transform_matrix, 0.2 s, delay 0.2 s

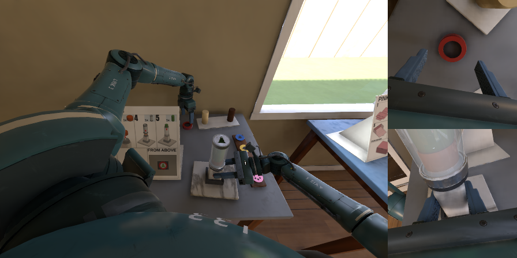R 354 183 77, -57 75 -34, 79 61 0, 40. L 516 504 73, 0 0 -100, -27 -96 0, 82. Base. Head 43 42. Camera 90 56 537, 54 51 -67, 68 -73 0
right matrix: -0.206 0.793 -0.573 0.354 0.269 0.609 0.746 0.183 0.941 0.000 -0.339 0.077; gripper: 0.040
left matrix: 0.963 -0.271 -0.002 0.516 -0.271 -0.963 0.000 0.504 -0.002 0.001 -1.000 0.073; gripper: 0.082
base: 0.000 0.000 0.000
head: 0.749 0.734

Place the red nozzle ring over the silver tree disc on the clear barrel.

right matrix: -0.207 0.795 -0.570 0.354 0.273 0.606 0.747 0.183 0.940 -0.001 -0.342 0.074; gripper: 0.034
left matrix: 0.962 -0.272 -0.004 0.515 -0.272 -0.962 -0.001 0.504 -0.003 0.002 -1.000 0.058
head: 0.748 0.734
